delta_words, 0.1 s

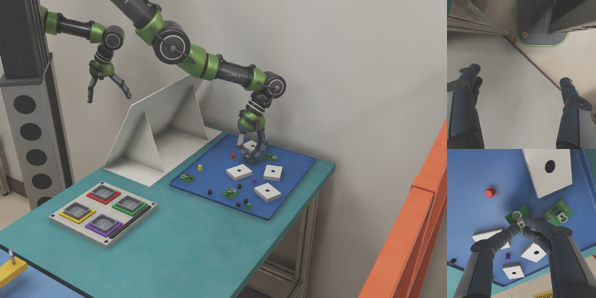R 98 795 1331, 5 100 -5, 91 -3 42, 5, tips 0 -11 145, 12 12 147, -12 9 146. L -432 750 1674, 12 99 1, -99 12 -8, 126, tips 0 75 145, 12 -74 147, -12 -74 147. Base. Camera 1695, 0 50 86, 100 -1 0

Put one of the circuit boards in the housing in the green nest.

R right 7 up 14 near 39 cw 10 close 4t500501499i500496499m500500500 L right 0 tipaway 0 B500500500
